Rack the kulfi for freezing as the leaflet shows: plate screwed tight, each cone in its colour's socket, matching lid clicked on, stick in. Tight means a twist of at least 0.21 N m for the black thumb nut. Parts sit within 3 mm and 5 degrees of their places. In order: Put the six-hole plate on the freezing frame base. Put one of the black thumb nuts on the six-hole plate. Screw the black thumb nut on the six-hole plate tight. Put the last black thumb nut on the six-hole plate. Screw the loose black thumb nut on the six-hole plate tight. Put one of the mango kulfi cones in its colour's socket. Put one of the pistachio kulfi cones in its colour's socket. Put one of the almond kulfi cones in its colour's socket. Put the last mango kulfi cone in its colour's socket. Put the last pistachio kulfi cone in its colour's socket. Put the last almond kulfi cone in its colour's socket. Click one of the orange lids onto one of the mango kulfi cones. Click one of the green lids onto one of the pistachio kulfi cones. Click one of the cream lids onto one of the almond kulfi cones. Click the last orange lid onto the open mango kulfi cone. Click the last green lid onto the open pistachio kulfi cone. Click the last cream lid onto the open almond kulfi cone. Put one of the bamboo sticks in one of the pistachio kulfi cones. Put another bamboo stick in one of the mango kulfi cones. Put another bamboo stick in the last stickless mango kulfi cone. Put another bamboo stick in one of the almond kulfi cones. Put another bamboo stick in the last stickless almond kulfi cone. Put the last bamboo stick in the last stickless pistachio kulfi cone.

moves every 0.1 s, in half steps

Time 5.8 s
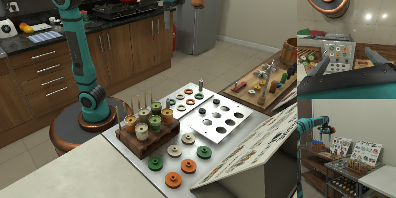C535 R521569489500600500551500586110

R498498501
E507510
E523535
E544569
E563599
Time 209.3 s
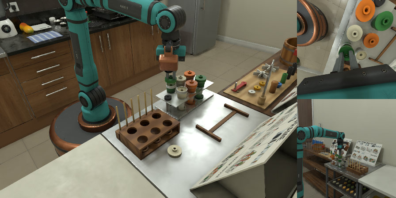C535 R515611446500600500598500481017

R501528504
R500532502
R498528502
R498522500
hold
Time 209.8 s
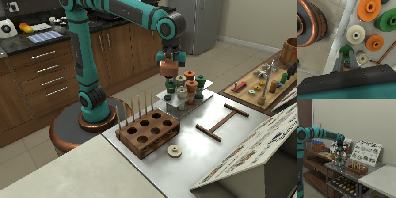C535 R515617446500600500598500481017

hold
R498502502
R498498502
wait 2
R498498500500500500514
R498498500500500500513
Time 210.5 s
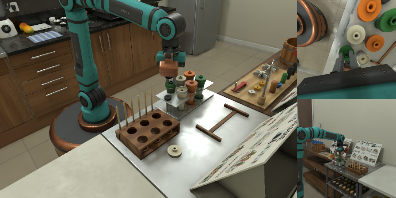C535 R515617446500600500598500481024

hold
hold
R498494502
R498486502
R498478498
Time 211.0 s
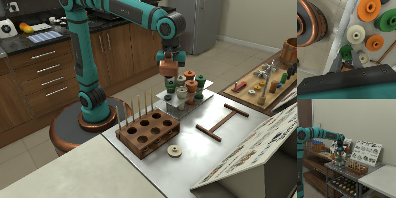C535 R515616446500600500598500481030

R499468484
R499466462
R498478427
R495498399
R495518377
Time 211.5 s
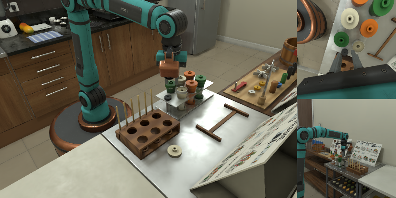C535 R515613433500600501598500481030

R495530369500500500504
R495536367
R495538365498500500500
R495538365498500500497
R495540365
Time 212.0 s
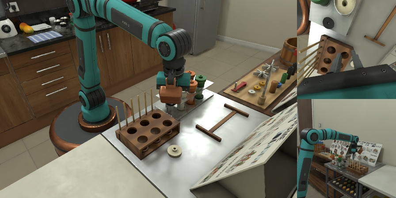C535 R514621403500600501598500481031

R495542367
R494546371
R495550387
R497552407
R499546439498500500504
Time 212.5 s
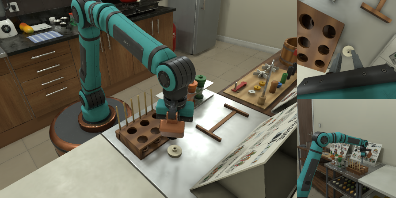C535 R513632378500600501598501481031

R500536467
R500520488
R500506498498500498497
hold
hold
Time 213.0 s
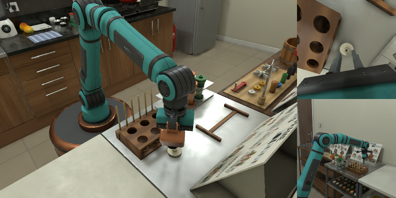C535 R513636375500600500598500481032

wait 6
R501496504
hold
hold
hold
R498504502
R498514502
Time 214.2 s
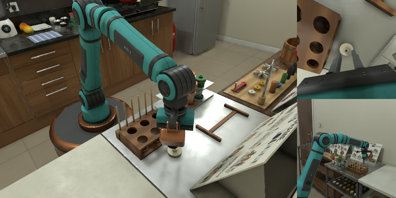C535 R514636375500600500598500481032

R498526502
R499532504
R499530504
R499524504
R500512502
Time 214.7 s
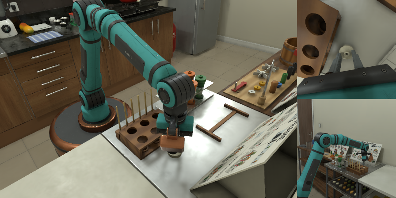C535 R514642375500600500598500481032

R498504502500500500468
hold
R498498502
hold
R500496502
R500486502
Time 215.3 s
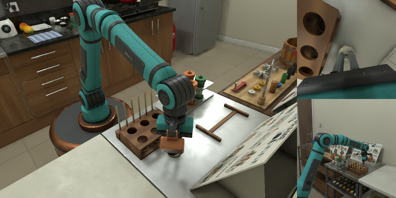C535 R513643375500600500598500481017

R501468504
R500438510
R504412522
R509396547
R515394577
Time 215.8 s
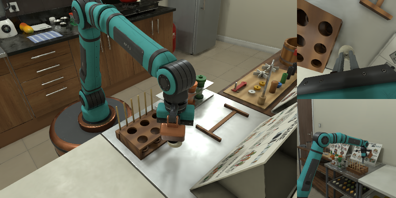C535 R514630379500600500598500481017

R520408606
R523428624
R528448635
R529458641
R529464643
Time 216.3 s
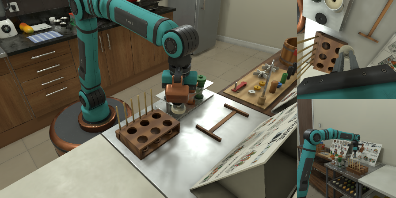C535 R520615404500600499598500481017

R527468643
R525472634
R522480618
R516490586
R511500557
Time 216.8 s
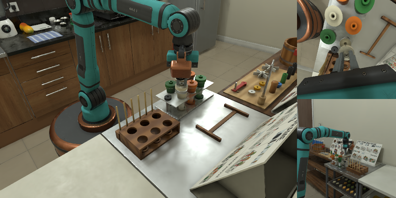C535 R525610431500600499598500481017

R506502529
hold
hold
R498498502
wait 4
R498498500
hold
hold
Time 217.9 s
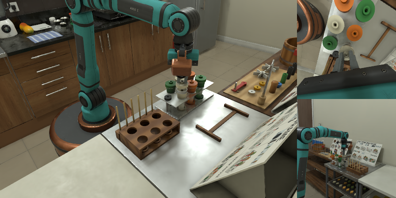C535 R526611434500600500598500481017

R498508502
R498520502
R500528502
R500530500
R498528500
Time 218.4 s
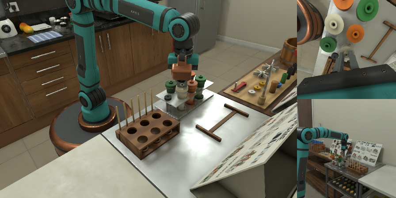C535 R526616434500600500598500481017

R498522502
R498512502
hold
R498502500
R498500500
R498498500
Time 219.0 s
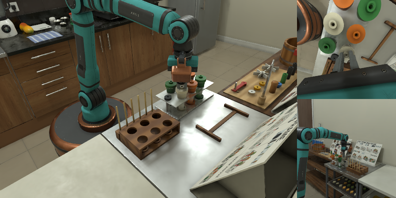C535 R526617435500600500598500481017

hold
hold
R498498502500500500514
R498498502500500500513
hold
hold
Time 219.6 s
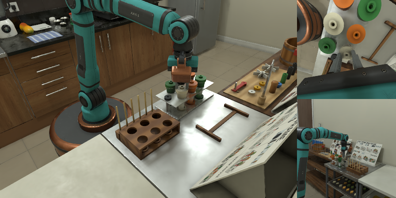C535 R526618435500600500598500481030

R498490500
R498478500
R483460495500500500496
R459444485
R424440474
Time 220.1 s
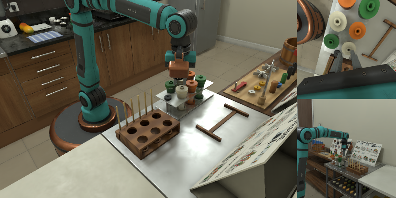C535 R522611433500600500598500481026

R393448461
R378462456500500500495
R377476454
R397490462498500502500
R428502473
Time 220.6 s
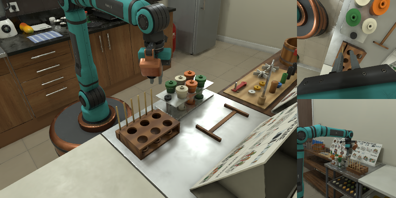C535 R498605424501600500598499481021

R457506486
hold
R492500500500500500503
hold
R498498502500500500496
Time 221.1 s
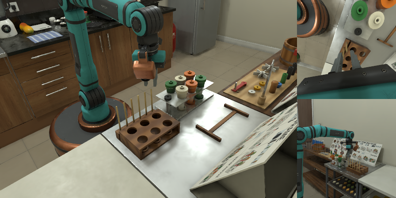C535 R494606422500600500598500481024

hold
R500498502
hold
hold
R498510502
R498522502
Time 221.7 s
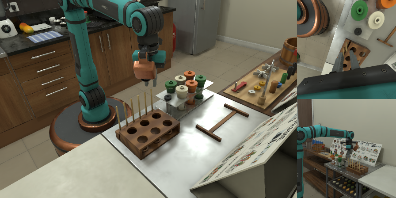C535 R495606422500600500598500481020

R498536502
R498546502
R499544504
R498536502
R498520502
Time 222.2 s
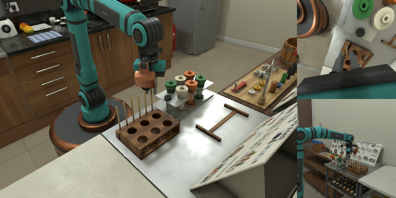C535 R494615423500600500598500481020

R498508502498500500480
hold
hold
hold
R500496502
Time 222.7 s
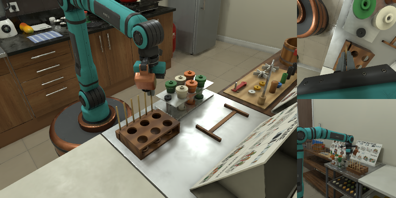C535 R494616423500600500598500481005

R500484502
R498468502
R498442502
R498420502
R503402504
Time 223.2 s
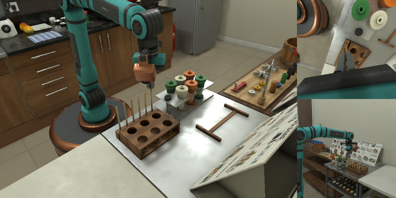C535 R495606423500600499598500481005

R512396508
R537400524
R567412542
R597434561
R615454572
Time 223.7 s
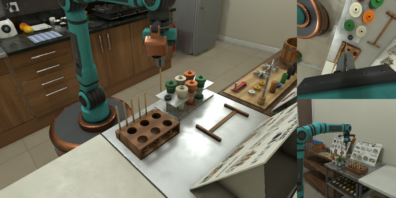C535 R507588430499600499598501481005

R625472578
R629482581
R630486583502500498500
R629490581
R620492575
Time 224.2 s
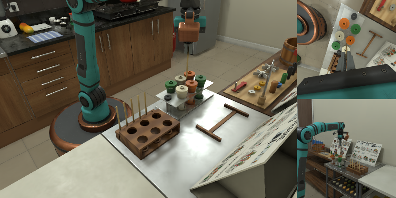C535 R535584447499600499598500481005

R606498567
R579504550
R551508533
R524506518
hold
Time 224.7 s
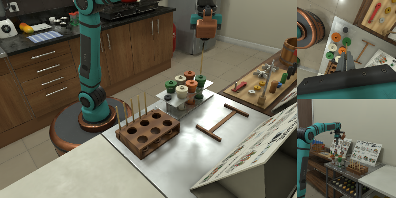C535 R549585455500600500598500481005

R500500502
hold
hold
hold
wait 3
R498504500
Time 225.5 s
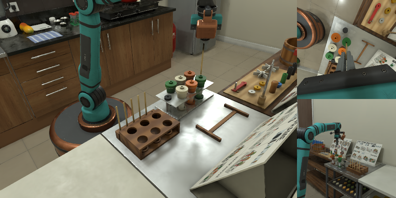C535 R549586455500600500598500481005

R498512500
R498522500
R498528500
R498538500
R498548500
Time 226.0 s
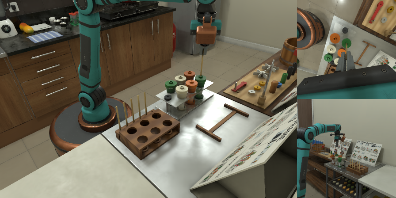C535 R549592455500600500598500481005

R498562500
R498568500
R498562500
R496550503
R498536502
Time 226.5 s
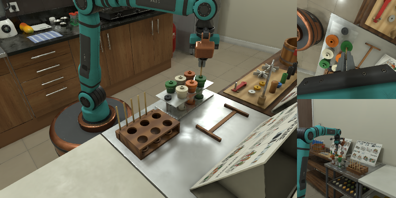C535 R549605455500600500598500481005

R498526502
R498514500
hold
hold
hold
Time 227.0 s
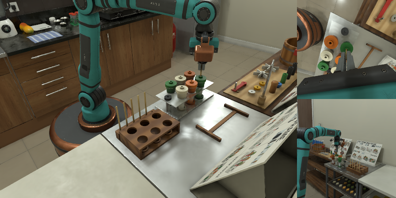C535 R549608455500600500598500481005

R498498500500500500515
hold
hold
hold
R498490500
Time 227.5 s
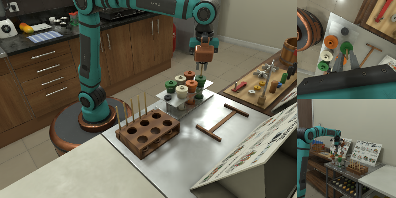C535 R549608455500600500598500481020

R498478500
R496456501
R494432499
R479420488
R454426472
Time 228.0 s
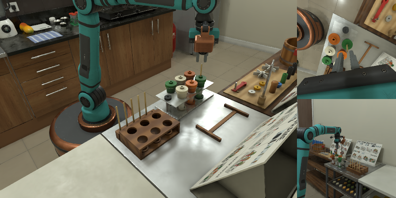C535 R547597454500600500598500481020

R426448453
R399476440
R383498429
R376516424
R375524422
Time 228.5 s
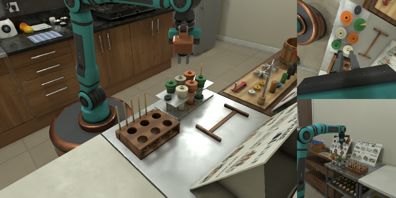C535 R525594440500600500598500481020

R375528422
R375528422
R376530424
R382532427
R392532433
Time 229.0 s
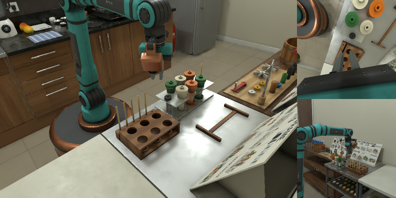C535 R499601423501600501598499481020

R413530447
R440526464
R466518482
R484510493
hold
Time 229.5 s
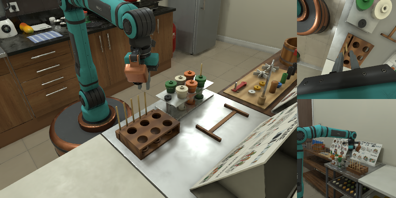C535 R488606417500600500598500481020

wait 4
R500496502
hold
R501498504
R501498504
hold
hold
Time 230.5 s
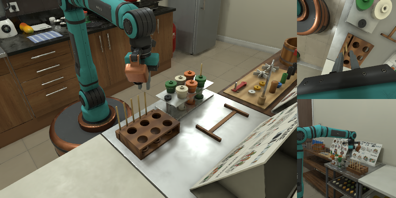C535 R489606417500600500598500481020

hold
R498508502
R498522502
R498538502
R498546502
R498544502
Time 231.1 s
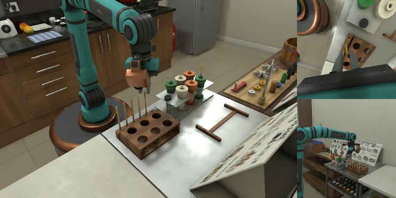C535 R489611417500600500598500481020

R498534502
R498520502
R498508502500500500480
hold
hold
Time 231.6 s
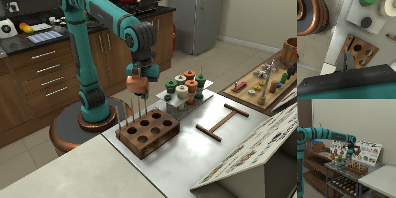C535 R488616417500600500598500481005

hold
R500496502
R500486502
R500470502
R498444502
R498422502
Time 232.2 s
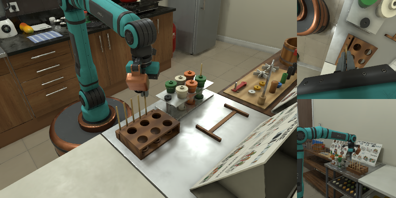C535 R489612417500600500598500481005

R501406504
R506400509
R526400528
R546408550
R571424574
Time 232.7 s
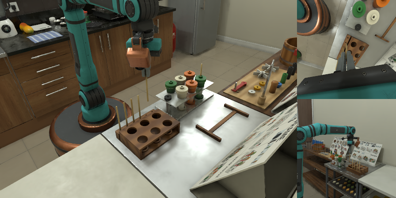C535 R492592421500600500598500481005

R588444591
R599462601
R601474605
R604480607
R604480607
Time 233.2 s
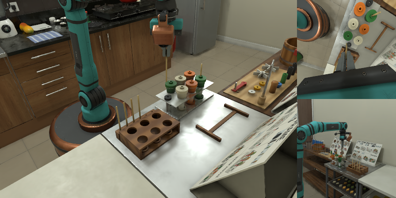C535 R513583441499600499598501481005

R604482607
R601488605
R593498596
R581510584
R556518559
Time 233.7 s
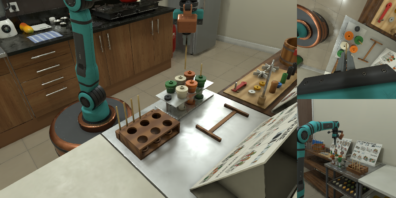C535 R534582463499600500598501481005

R533524534
R513520514
hold
hold
hold
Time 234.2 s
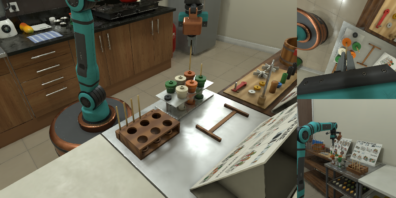C535 R538585467500600500598500481005

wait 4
R496498499
hold
hold
R498496500
hold
R498498500
R500506500
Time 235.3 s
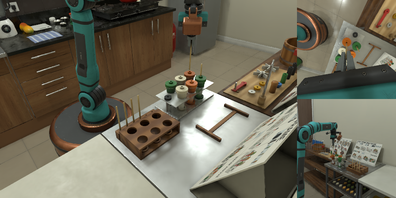C535 R538585467500600500598500481005

R500514500
R500522500
R498526500
R498538500
R498548500
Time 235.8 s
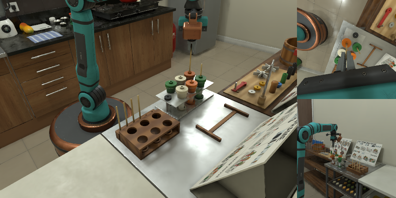C535 R538591467500600500598500481005

R498562500
R496568501
R496562501
R496550501
R498536500
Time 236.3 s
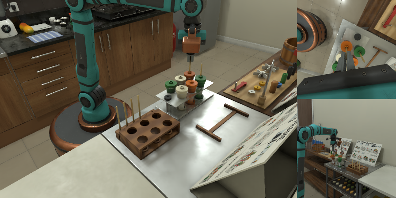C535 R538604467500600500598500481005

R498526500
R498516500
hold
hold
hold
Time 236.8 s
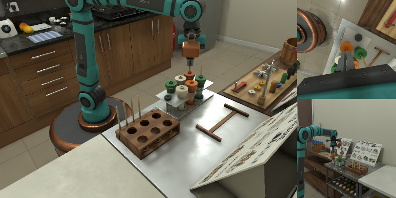C535 R538608467500600500598500481005

R498498500500500500515
hold
hold
hold
R498490500
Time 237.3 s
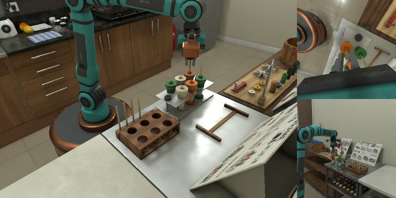C535 R538608467500600500598500481020

R498478500
R496458499
R493438495
R476434480
R453446454
